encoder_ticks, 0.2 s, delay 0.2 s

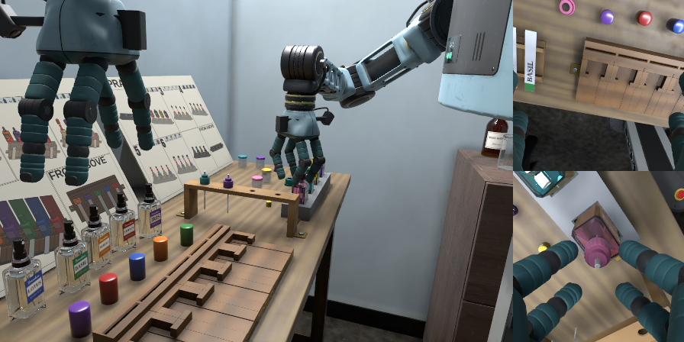R joints 44 45 -61 126 -119 102 117, 358 -141 90, 0 0 -100, -67 74 0, 28, tips 19 -22 131, 19 22 131, -19 21 130, -19 -21 130. L joints 88 50 -80 83 -93 98 -56, 539 284 219, 0 0 -100, 0 -100 0, 112, tips 19 66 131, 19 -66 131, -19 -66 131, -19 66 131. Torso joints 695. Base. Camera 349 613 301, 11 -96 -27, -99 -13 4
2544,2562,1359,3481,691,3212,3377,28,19,-22,131,19,22,131,-19,21,130,-19,-21,130,3044,2611,1141,2996,994,3165,1406,112,19,66,131,19,-66,131,-19,-66,131,-19,66,131,695,0,0,2048

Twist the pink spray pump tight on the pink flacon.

2612,2583,1272,3515,718,3175,2788,28,19,-23,131,19,22,131,-19,22,130,-19,-22,130,3044,2611,1141,2996,994,3165,1406,112,19,66,131,19,-66,131,-19,-66,131,-19,66,131,695,0,0,2048
